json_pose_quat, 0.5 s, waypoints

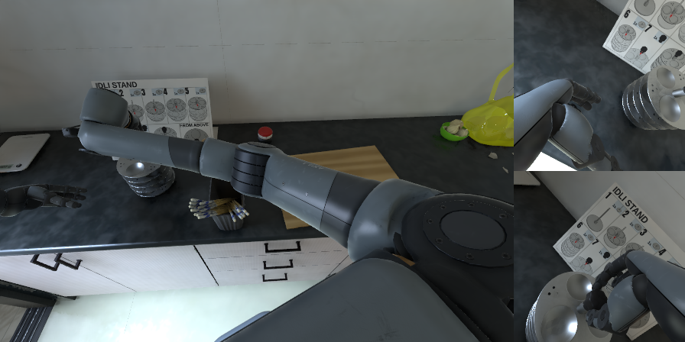R 711 93 196, -2 2 -100, 100 -9 -2, 15, tips 16 25 123, 25 67 124, 6 45 64, -14 42 56. L 625 273 149, -22 -79 -57, -81 -18 56, 96, tips 17 13 122, 29 -106 123, 6 -107 125, -18 -107 121. Camera 119 -33 656, 57 -28 -77, -44 -90 0
{"right": {"position": [0.711, 0.093, 0.196], "rotation": [0.015, -0.737, -0.675, -0.003], "gripper": 0.015, "thumb": [0.016, 0.025, 0.123], "index": [0.025, 0.067, 0.124], "middle": [0.006, 0.045, 0.064], "ring": [-0.014, 0.042, 0.056]}, "left": {"position": [0.625, 0.273, 0.149], "rotation": [0.446, 0.759, -0.458, 0.124], "gripper": 0.096, "thumb": [0.017, 0.013, 0.122], "index": [0.029, -0.106, 0.123], "middle": [0.006, -0.107, 0.125], "ring": [-0.018, -0.107, 0.121]}}

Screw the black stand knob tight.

{"right": {"rotation": [0.015, -0.737, -0.676, -0.002], "gripper": 0.022, "thumb": [0.017, 0.020, 0.123], "index": [0.026, 0.073, 0.124], "middle": [0.006, 0.044, 0.070], "ring": [-0.014, 0.041, 0.061]}, "left": {"position": [0.625, 0.274, 0.149]}}
